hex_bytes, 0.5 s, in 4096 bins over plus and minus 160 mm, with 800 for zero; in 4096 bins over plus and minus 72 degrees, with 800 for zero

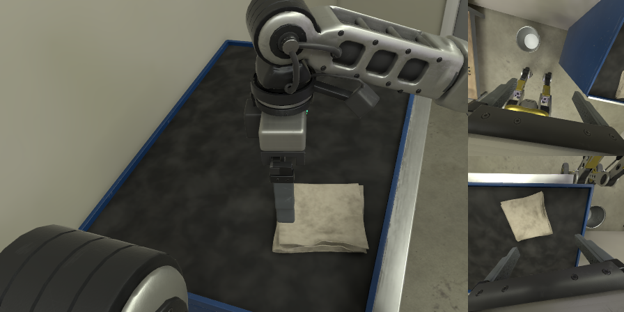R 20 419 418, 0 100 0, -14 0 -99, 110. L -72 357 84, 0 100 0, 37 0 93, 110. Camera 557, -8 66 74, 99 12 0

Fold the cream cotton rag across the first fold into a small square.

done
